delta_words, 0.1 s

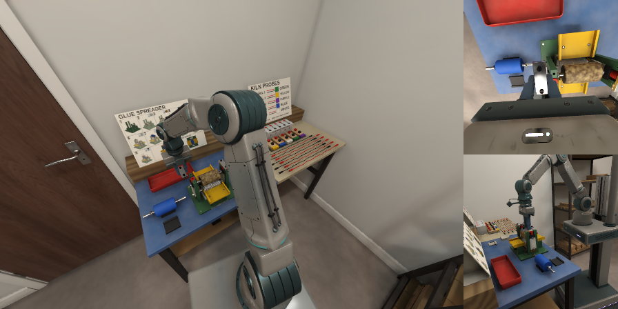R -231 533 487, 0 100 1, 85 0 52, 24. Base. Camera 1543, 0 66 75, 100 0 0

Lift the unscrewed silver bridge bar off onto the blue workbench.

R left 50 down 30 away 9 tipaway 0 close 24 B500500500
